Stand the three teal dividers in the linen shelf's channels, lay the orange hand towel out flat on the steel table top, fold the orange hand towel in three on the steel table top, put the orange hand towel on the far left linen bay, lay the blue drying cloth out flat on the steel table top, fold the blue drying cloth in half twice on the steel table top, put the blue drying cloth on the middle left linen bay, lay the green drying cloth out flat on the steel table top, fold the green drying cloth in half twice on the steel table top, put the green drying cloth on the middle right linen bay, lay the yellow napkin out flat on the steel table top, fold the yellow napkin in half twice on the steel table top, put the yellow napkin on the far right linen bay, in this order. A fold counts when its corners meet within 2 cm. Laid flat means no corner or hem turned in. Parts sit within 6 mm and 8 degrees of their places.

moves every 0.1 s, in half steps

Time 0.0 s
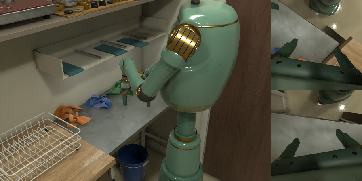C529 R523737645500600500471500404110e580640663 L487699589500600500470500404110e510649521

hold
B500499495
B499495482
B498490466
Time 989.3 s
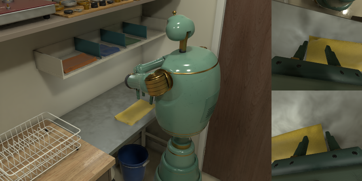C529 R507756694504600493562503578052e573683715 L529756675490599503437496422052e492683617

hold
L500502502
R502500500500500500500
hold
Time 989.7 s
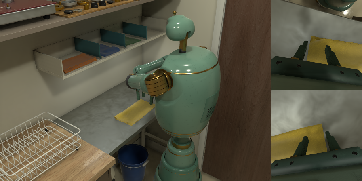C529 R507757694504600493561503579052e573684714 L529757676490599504438497422052e494683618

hold
R498502500 L498502500500498500500
R498504500 L499506502
R498510500 L497510503
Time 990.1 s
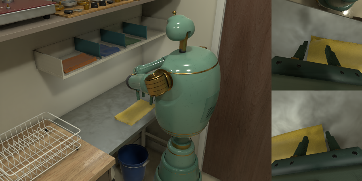C529 R507757694505600493561503579052e573684714 L529758676490599504439497421052e494684618

R498514500 L496514501
R498516500 L498518499
R500516500 L498518499
R502516500e498502499 L498516500
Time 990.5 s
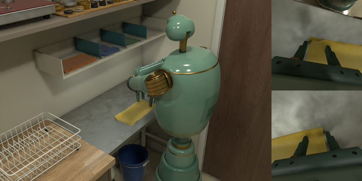C529 R507761694505600493562503579052e572686713 L528762677490599504439497421052e495686617

R500514500 L500516500
R500510500 L502512500
R500508500 L500508500
hold
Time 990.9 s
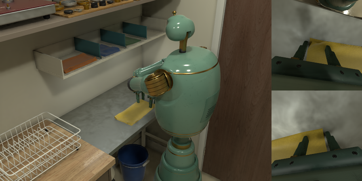C529 R507764694505600493562503579052e571687713 L528764677490599504439497421052e496687617

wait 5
R498500500
hold
hold
hold
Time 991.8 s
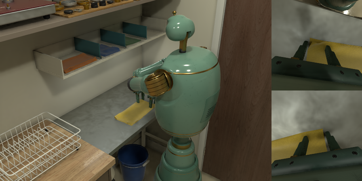C529 R506764694505600493562503579052e571687712 L528764677490599504439497421052e496687617

R500500498500500500496 L500504498500500500496
R499502496500500500492 L497504497500500500492
R499502494 L497504495
R499502494498500500495 L497504495500500502494
